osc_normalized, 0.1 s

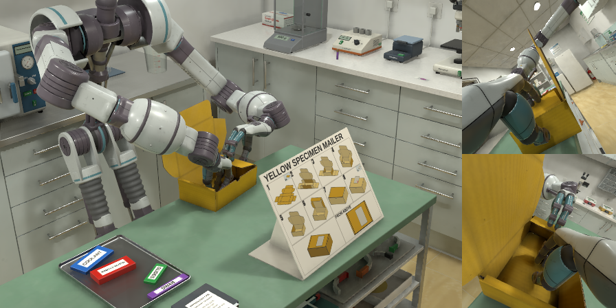R 617 -34 905, -18 0 -98, -13 99 2, 20, tips 22 38 153, 30 78 154, 6 79 154. L 587 98 957, 9 -65 -76, -10 75 -65, 68, tips 21 -14 153, 30 -102 155, 6 -103 155. Base. Camera 1962 -1328 1905, -63 65 -42, 72 69 -2

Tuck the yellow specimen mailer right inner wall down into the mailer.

[0.000, 0.000, 0.000, 0.000, 0.000, 0.000, 0.55, 0.000, 0.000, 0.000, 0.000, 0.000, 0.000, 0.000, 0.000, 0.000, -0.001, -0.004, -0.013, 0.038, 0.006, 0.004, -0.10, 0.000, -0.008, 0.000, 0.000, 0.006, 0.000, 0.000, 0.000, 0.000, 0.000, 0.000, 0.000]
